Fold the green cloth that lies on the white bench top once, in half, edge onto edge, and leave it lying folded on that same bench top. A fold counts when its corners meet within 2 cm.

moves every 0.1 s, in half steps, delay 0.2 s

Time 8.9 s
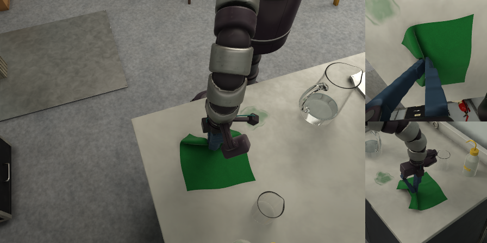C558 R516701349499600506515506401001e525588392

R504496483497500501500
R508496462493500500500
R510498449487500498500
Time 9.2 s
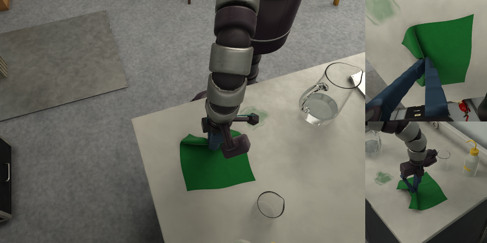C558 R516701349499600506515506401001e525589392

R510496444481500497500
R510496442476500496500
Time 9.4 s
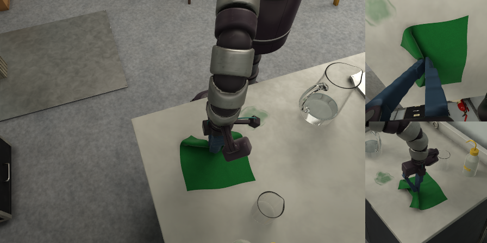C558 R517701345499600504515505401001e525590391

R510494444473500497500
R508494452473500497500e498492511
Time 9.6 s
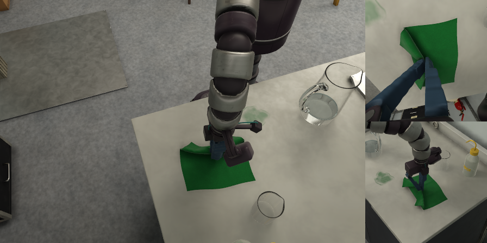C558 R518701339500600498515498401001e525592391

R505494463478500497500
R502494479487500498500
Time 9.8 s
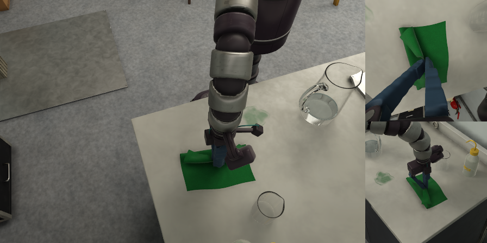C558 R519701333502599490515490402001e524593391

R500494493
hold
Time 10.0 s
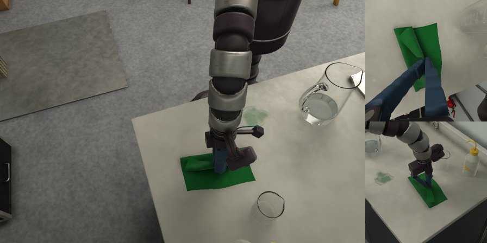C558 R520702328503598482515482403001e524592392

hold
hold
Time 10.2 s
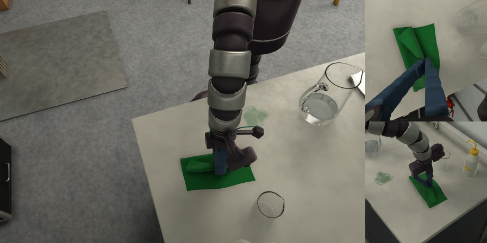C558 R520701327503598480515480403001e524592393

hold
hold
hold
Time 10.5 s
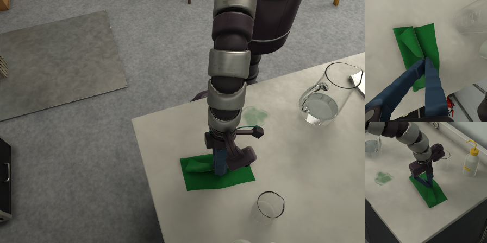C558 R520701327503598480515479403001e524592393

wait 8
R504496498491498499500
R503498495484500499500
R504502498482500498500
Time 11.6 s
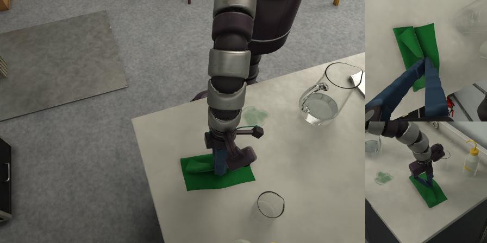C558 R520701327504598479515479403001e524592393

R503504499483500496514
R501500498489500498500
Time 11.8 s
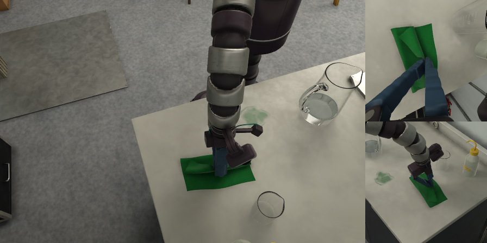C558 R520702326504596472515472405001e523591395

R499498504496500499500
hold
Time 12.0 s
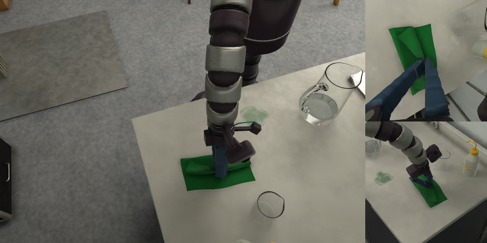C558 R520702325505594467514467407010e522591397

R502494501497500501515
R505488484487500498500
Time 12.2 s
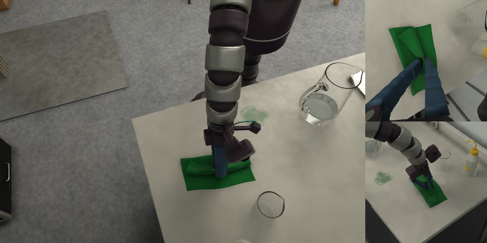C558 R520702325505594466515466407015e522591398

R506480473476500496500
R505480482472500496500
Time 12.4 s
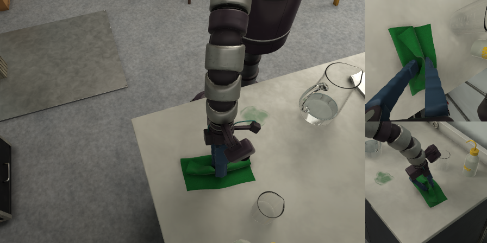C558 R520702324505593464515464408030e522591399

R502484494474500495500e480518544
R502492501485498497500e487514527
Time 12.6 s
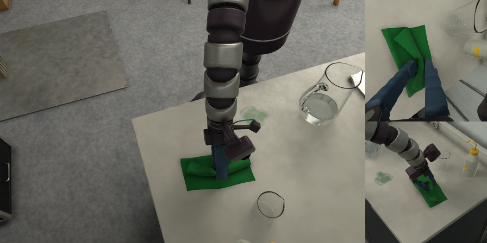C558 R520700321506589455514455412030e521592402

hold
R504496501
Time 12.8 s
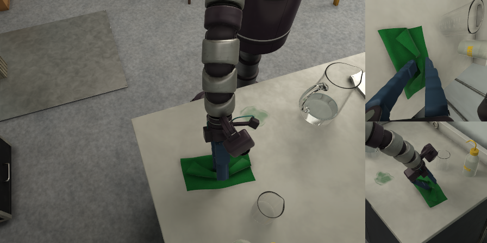C558 R521699321508585449513448416030e520593406

hold
hold
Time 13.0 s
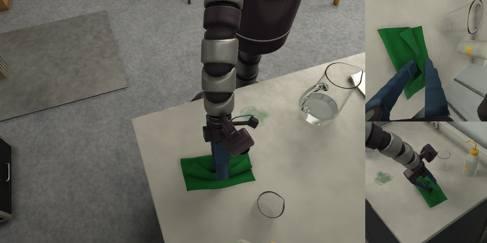C558 R521699321508585448514447416030e519594407

R501496503
R501494503
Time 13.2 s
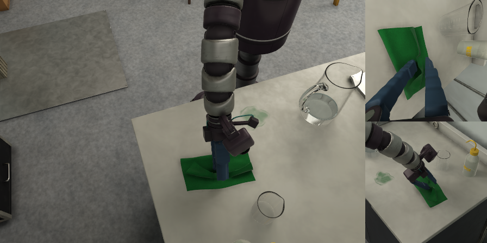C558 R521699321508585448513447416030e519594408

hold
R501496503
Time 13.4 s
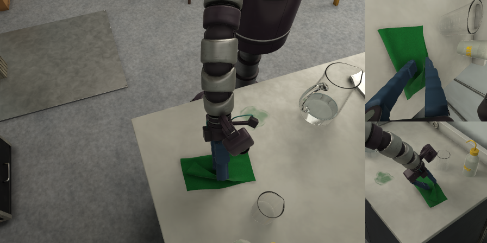C558 R521699321508585448514447416030e519594408

hold
R501496503
hold
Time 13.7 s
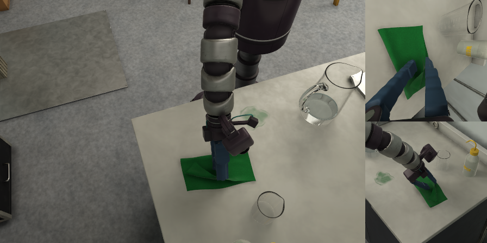C558 R521699321508585448514447416030e519594408

R496496499
R486498496
R483498493
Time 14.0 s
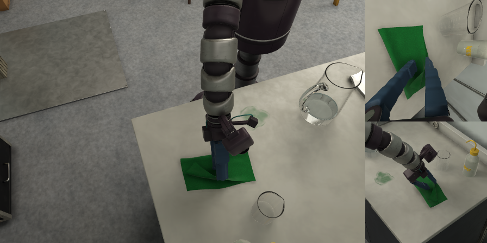C558 R520699321508585448514447416030e519594408

R482498495
R482498498
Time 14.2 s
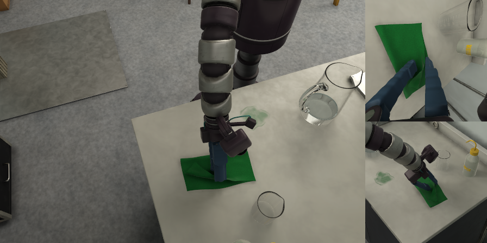C558 R518699320508585448514447416030e518595407

R482498498
R479496491
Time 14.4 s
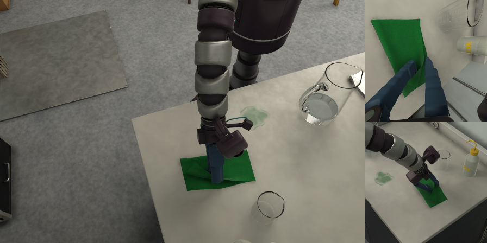C558 R516699319508585448514447416030e516595407

R478494483
R478492476
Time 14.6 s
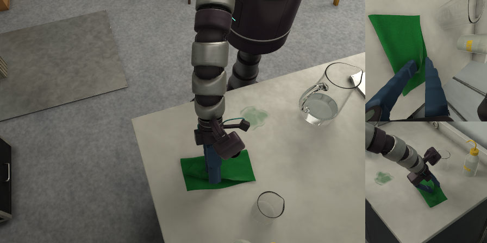C558 R514700318508585448514447416030e514596406

R473492475
R476496479
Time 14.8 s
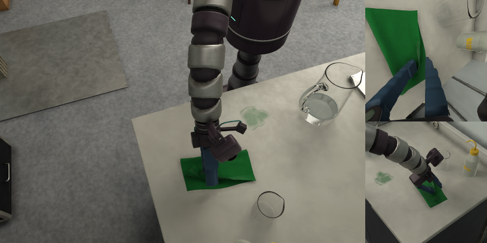C558 R511700315508585448514447416030e512598404

R477498480
R482496483
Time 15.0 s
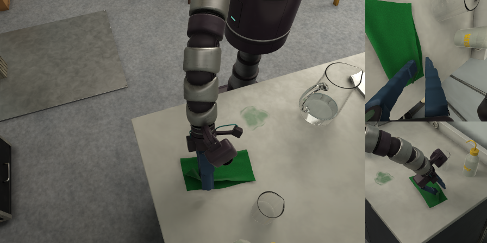C558 R509699313508585448514447416030e511598403

R491494492497502501500
hold
